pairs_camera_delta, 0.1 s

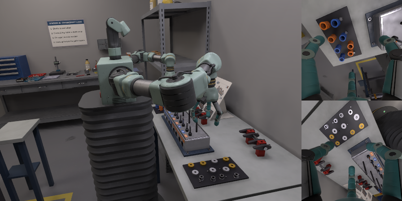R 243 79 837, 6 94 34, -57 -25 78, 79, tips 0 -52 147, 39 23 147, -39 23 147. L 158 -86 1512, 6 94 34, 36 29 -89, 132, tips 0 74 148, 64 -37 148, -64 -37 148. Base. Camera 625, -6 -94 -34

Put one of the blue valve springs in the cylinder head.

R: position x=+11 y=+28 z=-32 rotation rx=-0.6 ry=-4.1 rz=-1.8 grip=-13 thumb thumb_x=+0 thumb_y=+9 thumb_z=+0 index index_x=-4 index_y=-3 index_z=+0 middle middle_x=+4 middle_y=-3 middle_z=+0 | L: position x=+4 y=+31 z=+30 rotation rx=+0.3 ry=-1.8 rz=-0.9 grip=-7 thumb thumb_x=+0 thumb_y=-1 thumb_z=-1 index index_x=-1 index_y=+1 index_z=-1 middle middle_x=+1 middle_y=+1 middle_z=-1 | base forward=+0 left=+0 turn_left=+0.0
